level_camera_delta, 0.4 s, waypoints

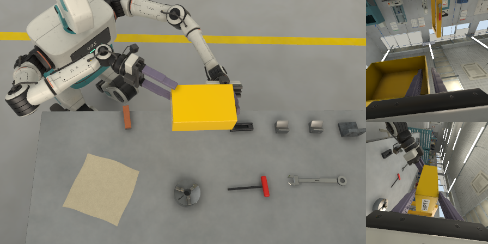R 47 985 522, 88 3 -47, 3 -100 -2, 75. L 246 997 466, 5 -54 -84, 100 0 6, 30. Camera 1306, 8 92 38, 100 -8 0

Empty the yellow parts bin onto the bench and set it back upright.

R500498500500500499490 L500500500500500500470
